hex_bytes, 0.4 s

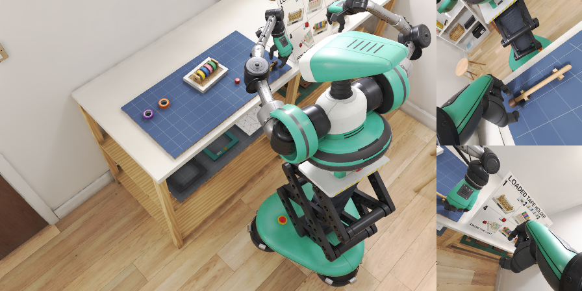R 452 1073 1301, 18 98 11, -51 0 86, 28, tips 15 17 125, 15 76 125, 6 44 74, -10 40 66, -21 39 59. L 229 1267 1301, -18 97 19, -66 -26 70, 26, tips 15 -18 124, 16 -75 126, 6 -43 74, -10 -40 66, -21 -40 59. Base. Camera 2105, -2 83 56, 100 2 0

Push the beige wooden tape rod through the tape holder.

800800800800800800B5A8008008008008008008008008008008008008008008007FD7FD81B8027EA7F9C687FB7E77F48028307F18007F47FE8017FF80C80780E808800800800
